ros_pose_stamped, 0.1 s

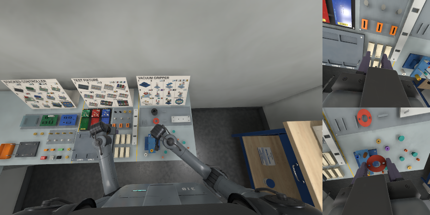R 271 13 171, 0 0 -100, 4 -100 0, 57. L 299 348 157, 0 0 -100, 1 -100 0, 34. Base. Camera 212 -2 980, 31 -1 -95, -3 -100 0
right_pose: {position: {x: 0.2705, y: 0.0126, z: 0.1711}, orientation: {x: 1.000, y: 0.019, z: 0.002, w: 0.002}}
right_gripper: {position: 0.0566}
left_pose: {position: {x: 0.2990, y: 0.3485, z: 0.1574}, orientation: {x: 1.000, y: 0.003, z: 0.001, w: 0.001}}
left_gripper: {position: 0.0342}
base: {forward: 0.0000, left: 0.0000, turn_left: 0.000}

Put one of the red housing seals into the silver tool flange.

right_pose: {position: {x: 0.2395, y: 0.0475, z: 0.1801}, orientation: {x: 1.000, y: 0.006, z: 0.002, w: 0.002}}
right_gripper: {position: 0.0464}
left_pose: {position: {x: 0.2992, y: 0.3484, z: 0.1575}, orientation: {x: 1.000, y: 0.002, z: 0.002, w: 0.001}}
base: {forward: 0.0001, left: -0.0001, turn_left: 0.000}
